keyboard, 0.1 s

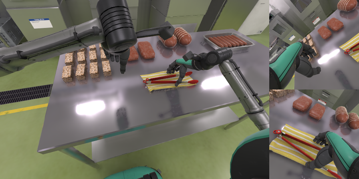R 210 398 422, -24 97 -6, -21 0 98, 77, tips 15 0 124, 21 92 125, 4 93 125, -13 93 122, -27 93 108. L -38 255 330, -3 99 14, 21 14 -97, 42, tips 15 -18 124, 21 -75 126, 4 -75 126, -13 -75 121, -27 -78 110. Camera 426, 3 77 64, 100 -4 0

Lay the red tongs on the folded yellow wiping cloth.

R> d2 r15 x1
